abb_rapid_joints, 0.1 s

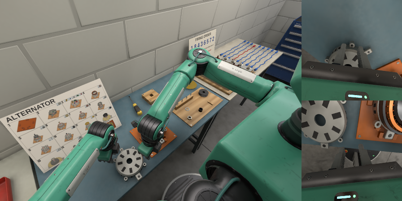R joints 98 -13 -102 100 -85 75 -89, 339 204 74, -1 0 -100, 36 -93 0, 34. L joints 85 74 -96 126 -98 83 100, 436 353 49, -1 0 -100, 73 -68 -1, 29. Torso joints 636. Base. Camera 112 369 700, 57 -41 -71, -58 -82 1
T_ROB_R: MoveAbsJ [97.5,-13.3,-101.6,100.0,-84.8,75.4,-89.2], vmax, fine, tool0;
T_ROB_R: g_MoveTo 33.6;
T_ROB_L: MoveAbsJ [84.6,74.1,-95.8,126.4,-97.6,82.5,99.9], vmax, fine, tool0;
T_ROB_L: g_MoveTo 29.1;
Set_torso [635.9];
Set_base [0.0,0.0,0.0];

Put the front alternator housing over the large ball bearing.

T_ROB_R: MoveAbsJ [96.1,-17.3,-102.4,95.7,-85.8,74.8,-107.3], vmax, fine, tool0;
T_ROB_R: g_MoveTo 28.6;
T_ROB_L: MoveAbsJ [84.5,73.9,-95.9,126.4,-97.8,82.4,100.1], vmax, fine, tool0;
Set_torso [637.4];
Set_base [0.0,-0.1,0.0];
